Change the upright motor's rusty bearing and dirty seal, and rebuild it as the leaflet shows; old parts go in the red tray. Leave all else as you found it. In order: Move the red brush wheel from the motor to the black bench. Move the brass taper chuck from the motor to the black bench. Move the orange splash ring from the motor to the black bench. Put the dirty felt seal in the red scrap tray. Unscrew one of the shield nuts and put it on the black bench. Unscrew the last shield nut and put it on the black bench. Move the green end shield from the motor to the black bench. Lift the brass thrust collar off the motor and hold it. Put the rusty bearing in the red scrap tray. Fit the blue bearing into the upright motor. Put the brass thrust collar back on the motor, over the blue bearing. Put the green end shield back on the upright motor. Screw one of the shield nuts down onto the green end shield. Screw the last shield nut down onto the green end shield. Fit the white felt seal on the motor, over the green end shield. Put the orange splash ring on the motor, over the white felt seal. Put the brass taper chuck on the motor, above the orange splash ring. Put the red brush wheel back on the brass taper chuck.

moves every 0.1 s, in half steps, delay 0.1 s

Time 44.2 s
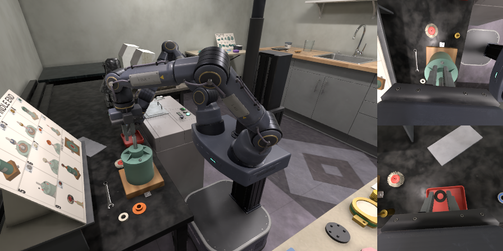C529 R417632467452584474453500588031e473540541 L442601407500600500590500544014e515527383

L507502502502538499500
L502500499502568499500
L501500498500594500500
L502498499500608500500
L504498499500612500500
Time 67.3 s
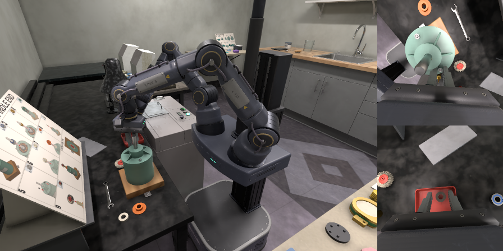C529 R413636473452584474453500588040e474541543 L443611407500600499404500527013e516524401

L502498499500614500500
L501498498501614502500
L504500499500616500500
L504500499500614500500
L502498499500614500500
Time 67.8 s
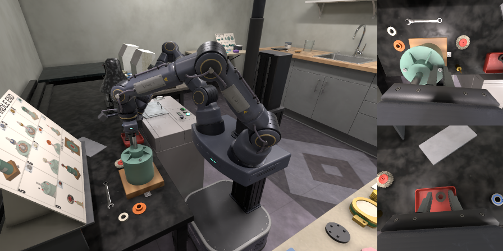C529 R413636473452584474453500588040e474541543 L443611407500600500474500597013e516525393

L502498499500612500500
L504498499500614500500
L504500499500614500500
L502500499500612500500
L502500499500612500500
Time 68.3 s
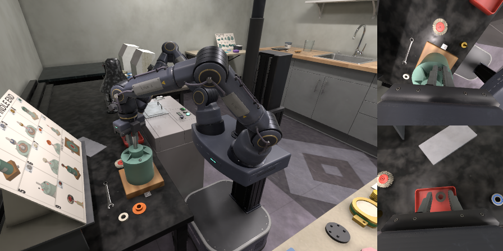C529 R413636473452584474453500588040e474541543 L443611407500600500571500570013e515528385

L502498499500614500500
L504498499500614500500
L504498499500614500500
L502498499500614500500
L502498499500612500500
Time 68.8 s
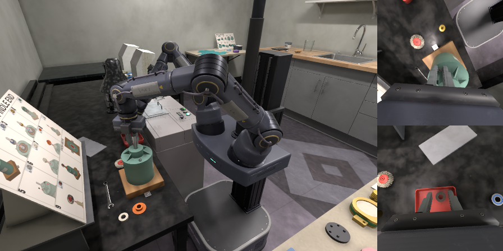C529 R413636473452584474453500588040e474541543 L443611407500600500597500475013e513531378

L502500499500604500500e491522473
L501500498500588500500
L502500499502554499500
hold
hold
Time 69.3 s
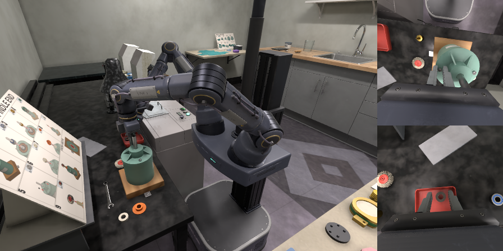C529 R413636473452584474453500588040e474541543 L443611407501600500546500411013e512536372

L504498499500500500487
hold
hold
L502498499
hold
hold
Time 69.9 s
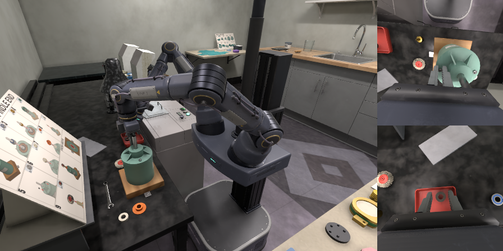C529 R413636473452584474453500588040e474541543 L443611408501600500546500411009e512536373

hold
hold
L502498499500464500500
L502498499498426501500
L502498499498402501500
L501498498500392500500
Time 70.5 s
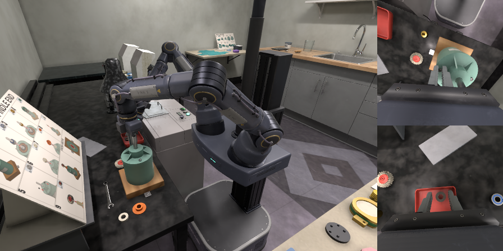C529 R413636473452584474453500588040e474541543 L443611408501600500574500432009e512535374

L503498497500388500500
L503498497498384501500
L503498497498384501500
L503498497498386501500
L503498497500388500500
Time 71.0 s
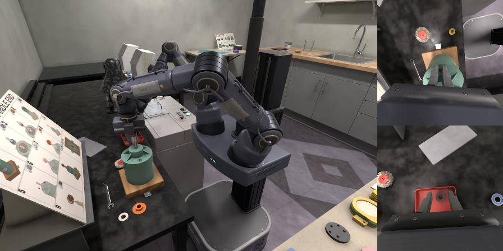C529 R413636473452584474453500588040e474541543 L443611408500600500593500538009e514529382

L503498497500386500500
L506498498499386498500
L506498498499386498500
L506498498499388498500
L506498498500386500500
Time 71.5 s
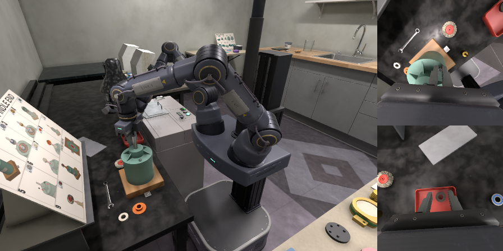C529 R413636473452584474453500588040e474541543 L443611407500600501524500597009e515526388

L506498498499386498500
L506498498499386498500
L506498498499386498500
L506498500500386500500
L506498500500386500500
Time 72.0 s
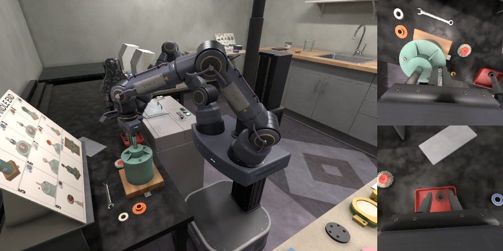C529 R413636473452584474453500588040e474541543 L443611407499600500421499561009e516524398

L504498501499386498500
L504498501499386498500
L504498501500388500500
L504498501500386500500
L504498501500386500500
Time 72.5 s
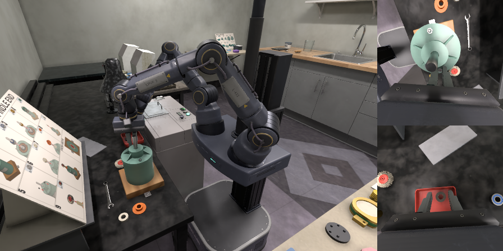C529 R413636473452584474453500588040e474541543 L443611407500600500404500473009e516523405

L504498501500398500500
L502498501500414500515
L502498499500448500504
L502498499500480500500
hold
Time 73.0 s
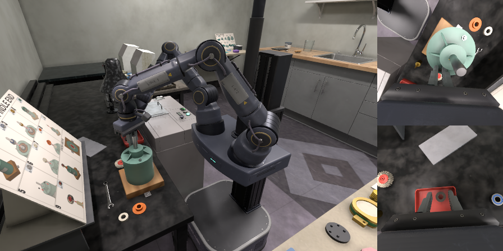C529 R413636473452584474453500588040e474541543 L443611407500600500446500416016e516524413

L504500499500506500500
L504500499500536500500
L502498499500570500500
L501498498500594500500
L502498499500608500500
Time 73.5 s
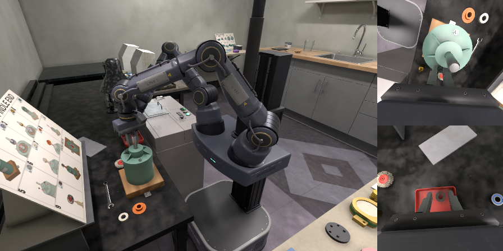C529 R413636473452584474453500588040e474541543 L443611408501600500422500438013e516524410

L504498499501614502500
L504498499502614501500
L502498499500612500500
L501498498500614500500
L502498499500614500500
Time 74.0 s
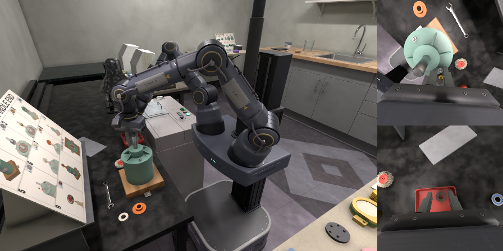C529 R413636473452584474453500588040e474541543 L443611407500600500411500546013e516523399

L504500499500614500500
L501500498500616500500
L502500499500614500500
L502498499500610500500
L504498499500612500500
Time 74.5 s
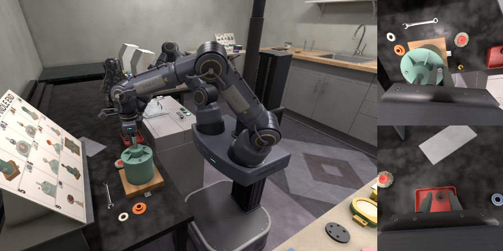C529 R413636473452584474453500588040e474541543 L443611408500600500484500599013e516525392

L502498499500616500500
L502498499500612500500
L502500499500614500500
L504500499500614500500
L504500499500614500500
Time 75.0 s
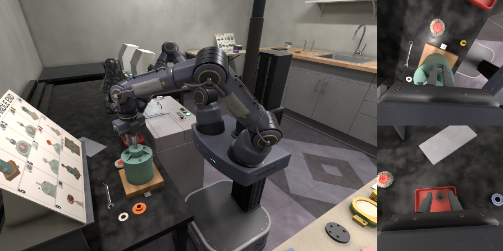C529 R413636473452584474453500588040e474541543 L443611407500600500578500563013e515528385

L502498499500612500500
L502498499500614500500e492522469
L504498499500612500500
L504500499500614500500
L502498499500612500500
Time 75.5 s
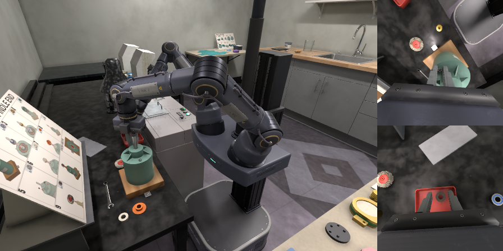C529 R413636473452584474453500588040e474541543 L443611407500600500590500455013e513533376

L502498499500604500500
L501498498501588502500
L502500499502552499500
hold
hold
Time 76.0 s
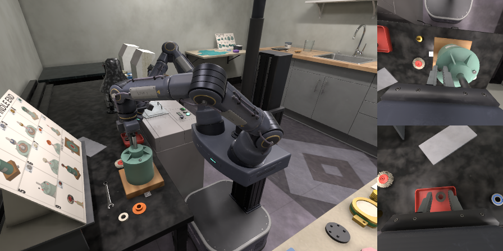C529 R413636473452584474453500588040e474541543 L443611407501600500546500411013e512536373

L504498499501500502487
hold
hold
hold
hold
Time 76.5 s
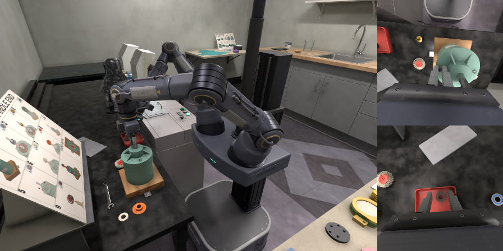C529 R413636473452584474453500588040e474541543 L443611408500600501546500411009e512536372

hold
L502498499500464500500
L502498499500426500500
L502498499498402501500
L504498499498394499500
L503498497500386500500
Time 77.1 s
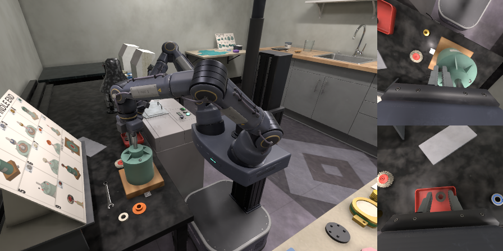C529 R413636473452584474453500588040e474541543 L443611408500600500580500439009e513533375

L503498497500386500500
L503498497500388500500
L503498497499386498500
L504498499499384498500
L504498499500386500500
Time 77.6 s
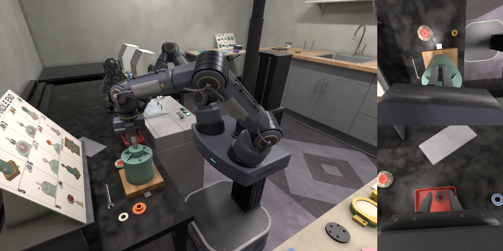C529 R413636473452584474453500588040e474541543 L443611408500600501592500538009e514529382

L504498499500386500500
L506498498499388498500
L506498498499388498500
L506498498499384498500
L506498498500388500500
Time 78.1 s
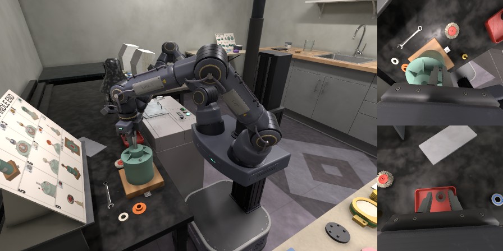C529 R413636473452584474453500588040e474541543 L443611407500600500513500599009e515526389

L506498498500388500500
L506498498499386498500
L506498500499386498500
L504498501499386498500
L504498501500386500500
